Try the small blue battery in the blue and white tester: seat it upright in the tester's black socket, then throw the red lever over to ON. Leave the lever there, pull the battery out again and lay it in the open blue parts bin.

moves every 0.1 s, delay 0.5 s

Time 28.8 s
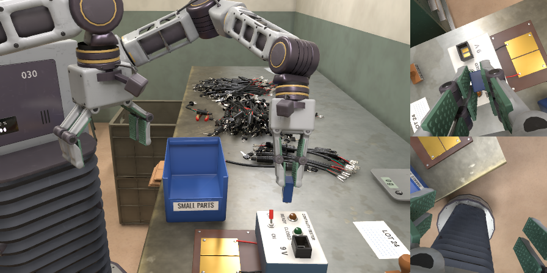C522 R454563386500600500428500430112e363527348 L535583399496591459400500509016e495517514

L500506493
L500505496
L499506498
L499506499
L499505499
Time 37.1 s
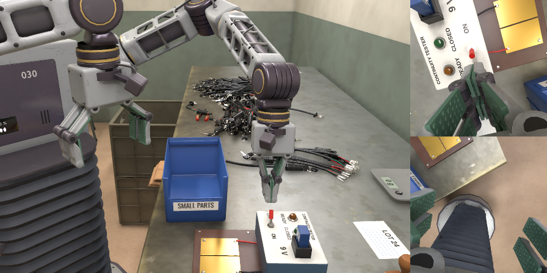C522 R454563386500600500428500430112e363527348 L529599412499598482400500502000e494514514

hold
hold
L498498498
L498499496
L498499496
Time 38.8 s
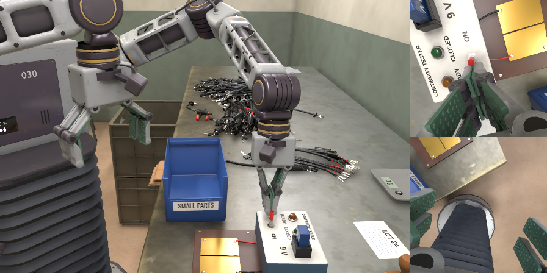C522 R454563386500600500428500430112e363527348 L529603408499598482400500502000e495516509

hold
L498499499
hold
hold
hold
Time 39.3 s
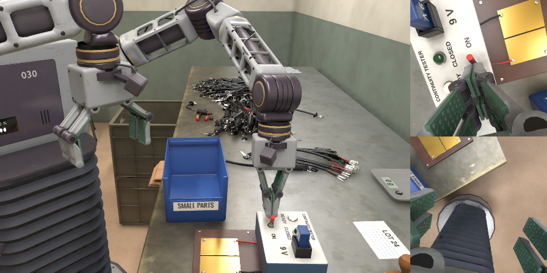C522 R454563386500600500428500430112e363527348 L529603406499598482400500502000e495516507

L498495501501500500530
L498491502
L499487503
L499487503
L499487502e498496498
L499487501e498496497
L499487499e499498497
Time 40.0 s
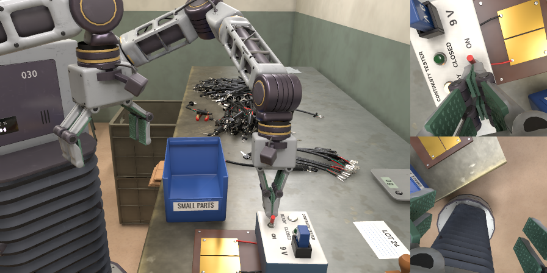C522 R454563386500600500428500430112e363527348 L528602406499599483400500502001e495516506

L501488497499500500500e500500496
L505489491497501500500e500502493
L509490485495501500500
L511491481494500500500
L511493480493500499500
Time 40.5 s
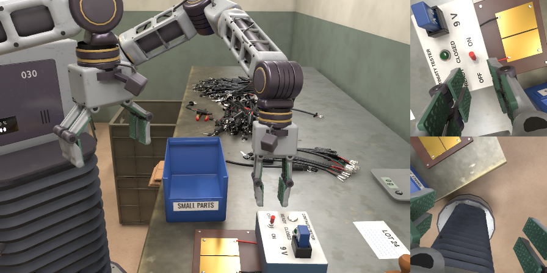C522 R454563386500600500428500430112e363526348 L529596407499599483400500502036e494513508

L510496481493500499500
L509499483492500500500
L508500484492500500500
L507501486492500500500
L505501486494500500500
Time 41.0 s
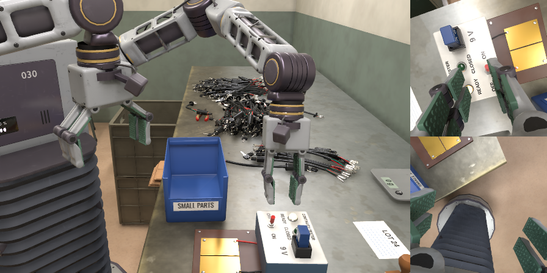C522 R454563386500600500428500430112e363527348 L533591400499597475400499502036e494514505

L503502488496500499500
L501503488497500499500
L500505490498499500500
L499507491
L498508492499500500500
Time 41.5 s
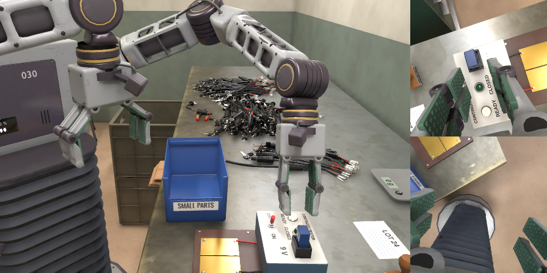C522 R454563386500600500428500430112e363526348 L539592390498593462400499503036e496519502

L497507494
L497506496
L497503497
L498499499
hold
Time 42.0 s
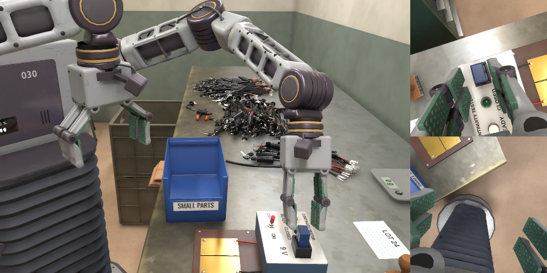C522 R454563386500600500428500430112e363526348 L540596384499591459400499502036e497522498

hold
L498498500500500499472
hold
hold
L498498501
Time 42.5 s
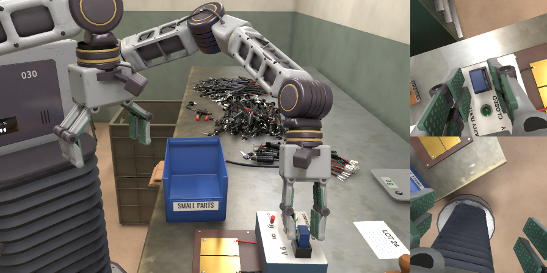C522 R454563386500600500428500430112e363526348 L539599382499591459400500502036e497524496

hold
hold
hold
hold
L498497500
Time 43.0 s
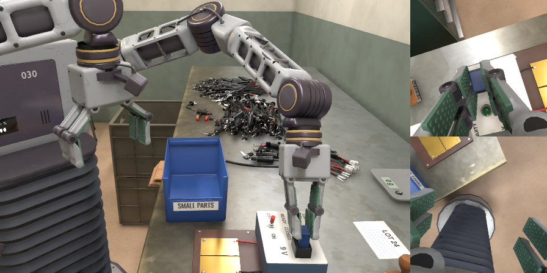C522 R454563386500600500428500430112e363526348 L539598382499591459400500502016e497523496

L498496500
L499494500
L499493501
L498493501
L498492500
L498491500
L499490500
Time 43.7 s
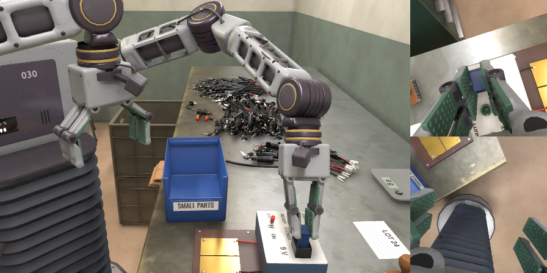C522 R454563386500600500428500430112e363527348 L539598383499591459400500502016e497523496

L499489500
L498488500
L498488501
L498489501
L499493500
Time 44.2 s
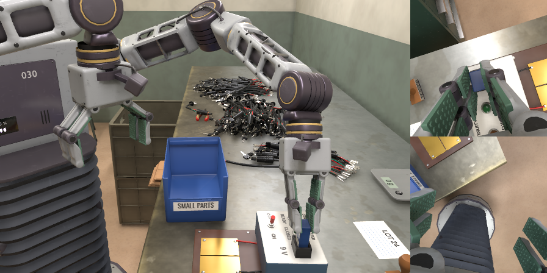C522 R454563386500600500428500430112e363526348 L539595383499591459400500502016e496522496

hold
hold
hold
L500493505
L501488509
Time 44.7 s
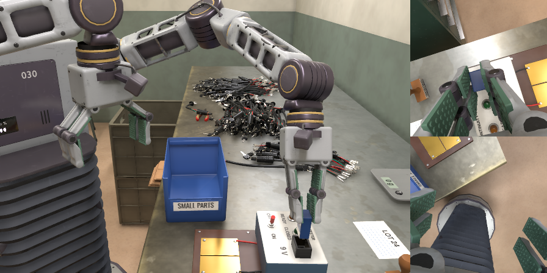C522 R454563386500600500428500430112e363527348 L539590383499591459400500502016e496520497

L501486512501500500500
L500486513502500500500
L500486514503500500500
L499487515503500500500
L497488515503499500500
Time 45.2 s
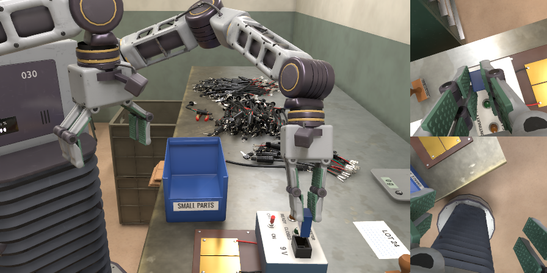C522 R454563386500600500428500430112e363527348 L539589383499591459400500502016e496520497

L494489515504499500500
L491490516504500500500
L488491518505500500500
L486491520507499500500
L484491521508499500500
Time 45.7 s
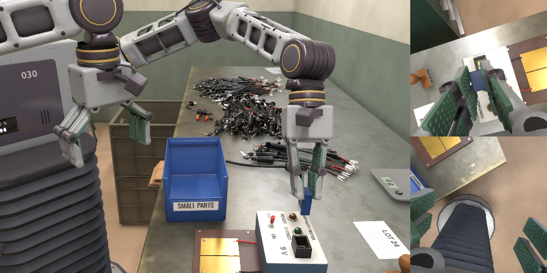C522 R454563386500600500428500430112e363527348 L540582390499592461400500502016e495517503

L481492523509499500500e493488505
L479493525510499501500e493487505
L477494527511499501500e495492507
L476495528511499500500e499499509
L475496528511499500500e499500509
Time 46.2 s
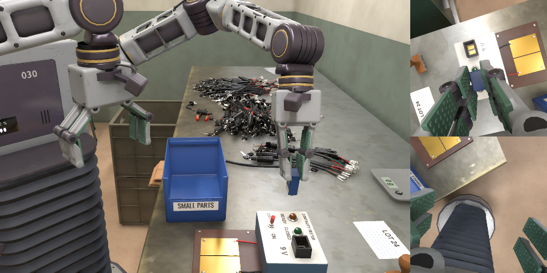C522 R454563386500600500428500430112e363527348 L536578400500595470400500501016e493512509

L473496529512499501500
L470498530512499501500
L467499531512499501500
L465500534513499501500
L463501536513499501500
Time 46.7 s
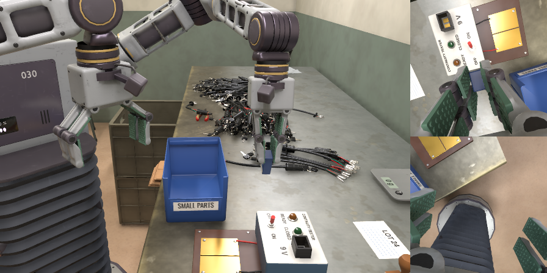C522 R454563386500600500428500430112e363527348 L525575414500599487400500499016e490508516

L464502536513499501500
L466502534513499501500
L470503529513499501500
L475504524513499501500
L482507518513499501500
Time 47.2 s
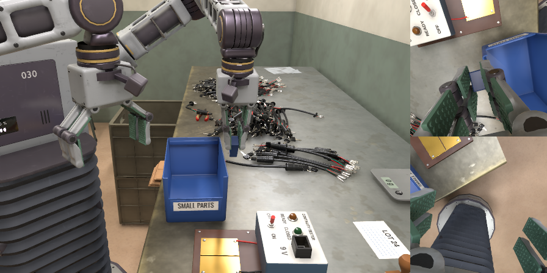C522 R454563386500600500428500430112e363527348 L509575431500600509400500497016e487504524

L487510514512500501500
L491514512512500501500
L493519512512500501500
L495521511511500501500e510509479
L497522510510500500500e514516483
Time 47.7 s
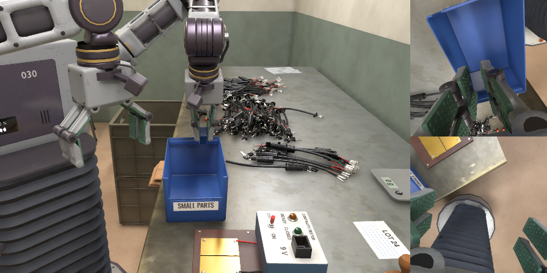C522 R454563386500600500428500430112e363527348 L492577448499595531400500495016e484501529

L498521508508500500500e511514483
L498520507507500501500
L497519505506500500500
L497518504506500500500
L498517504505500500500e509514486
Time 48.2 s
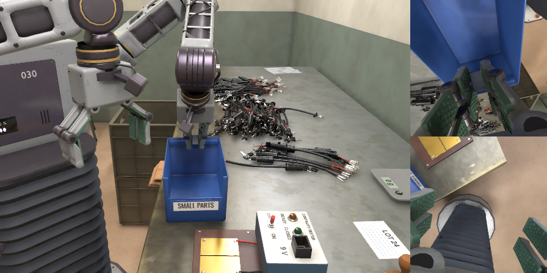C522 R454563386500600500428500430112e363527348 L488587455497585552400500495016e486501520

L498517504504500500500e512520491
L499517504504500500500e509516490
L499516503503500500500e506512488
L498514503502500500500e503507488
L498513502502500500500e503507488
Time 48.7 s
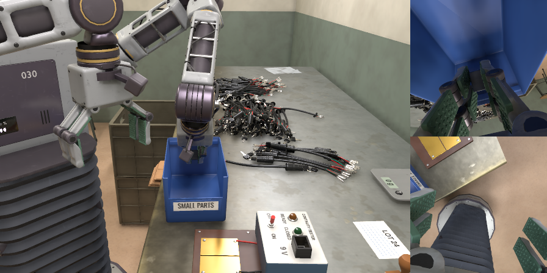C522 R454563386500600500428500430112e363527348 L488599459496577563400500495016e489506511

L499512501502500500500
L499511501
L499506501
hold
hold
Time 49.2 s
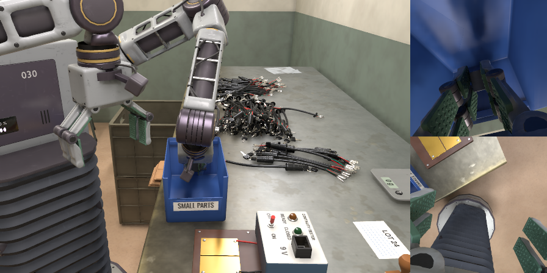C522 R454563386500600500428500430112e363526348 L488609461496573569400500494016e494513506

hold
L499499500501500500500
L499502500
L499504500
L499504500
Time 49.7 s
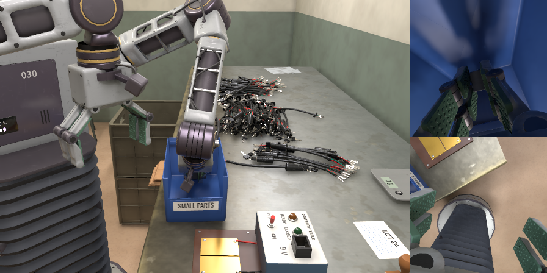C522 R454563386500600500428500430112e363526348 L488614461496571570400500494016e495515504

L499504500
L499504500
L498503500
L498502500
L499501500
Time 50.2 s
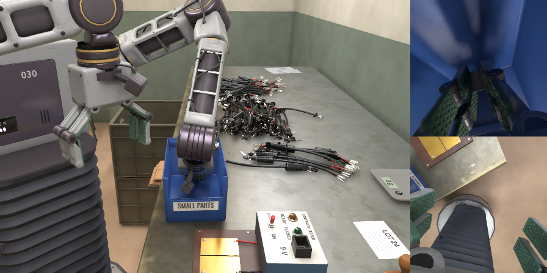C522 R454563386500600500428500430112e363526348 L488615461496571571400500494016e495516503

L499501500
L499501501
L499500501
L498500500
L498501500
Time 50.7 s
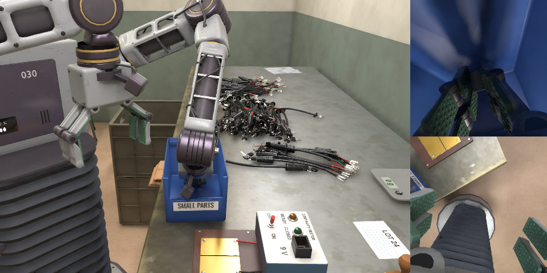C522 R454563386500600500428500430112e363526348 L488618461496571571400500495016e495517501

L499501500
L499498500
hold
hold
hold
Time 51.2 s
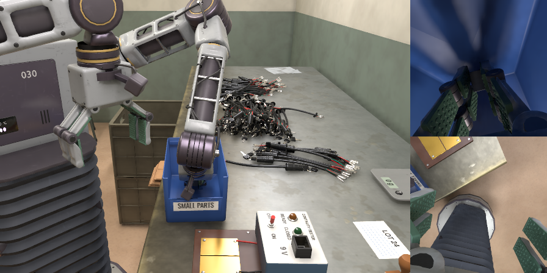C522 R454563386500600500428500430112e363526348 L488620461496571571400500494016e495518501

hold
hold
L499499500500500500533
hold
hold
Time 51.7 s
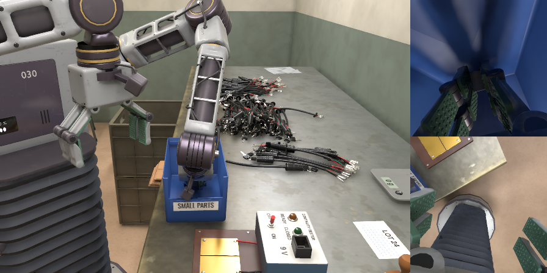C522 R454563386500600500428500430112e363526348 L488620461496571571400500494016e495518501

hold
hold
hold
hold
hold
hold
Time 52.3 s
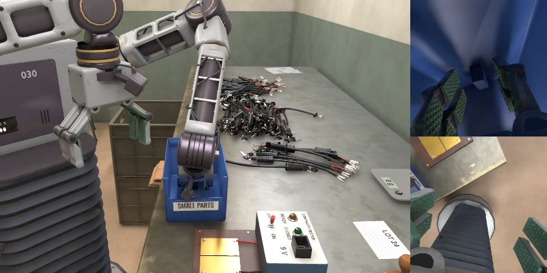C522 R454563386500600500428500430112e363526348 L488620461496571571400499494050e495518501

L498493500
L498488499499500499500
L498484498498500499500
L498482498498500500500
L498479498498500500500
L499477497497500499500
L499476497496500499500
L499474497495500500500
L500473497495500500500
